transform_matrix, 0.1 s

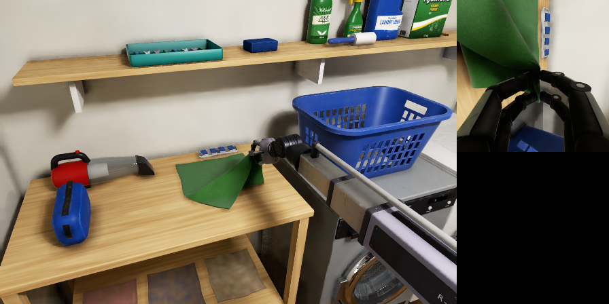R 964 37 124, 83 3 -56, 56 -1 83, 1, tips 18 -2 145, 18 16 146, -18 16 146, -18 0 144. Camera 4 501 734, 82 -29 -49, -33 -94 0
matrix: -0.015 0.564 0.826 0.964 1.000 -0.013 0.027 0.037 0.026 0.826 -0.563 0.124; gripper: 0.001; thumb: 0.018 -0.002 0.145; index: 0.018 0.016 0.146; middle: -0.018 0.016 0.146; ring: -0.018 0.000 0.144

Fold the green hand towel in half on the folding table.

matrix: -0.006 0.571 0.821 1.014 1.000 -0.018 0.019 0.036 0.026 0.821 -0.570 0.121; gripper: 0.000; thumb: 0.019 0.023 0.128; index: 0.018 -0.023 0.122; middle: -0.018 -0.023 0.122; ring: -0.018 0.035 0.118
